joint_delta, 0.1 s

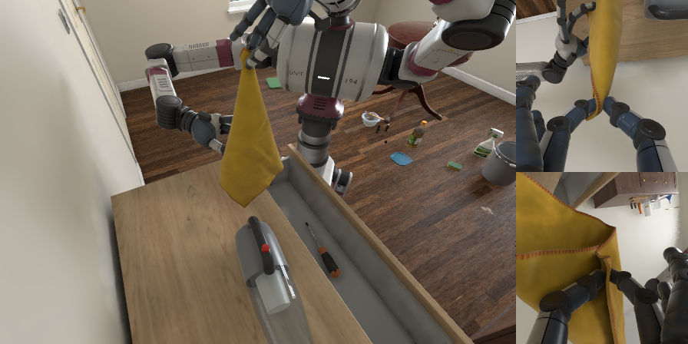R joints 77 72 102 113 -19 -44 -161, 479 -148 377, 11 98 -17, -98 14 17, 0, tips 0 -3 143, 23 78 145, 0 9 150, -23 77 145. L joints 132 9 97 73 118 78 102, 498 -119 619, 29 -50 -82, 87 50 0, 0, tips 0 9 146, 23 -78 145, 0 -6 148, -23 -83 144. Torso joints 241. Camera 962 45 826, -65 -21 -73, -31 95 0

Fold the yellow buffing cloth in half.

Rt500523485i500501500m500453465r500501500 Lt500470481i500500500m500542468r500495496
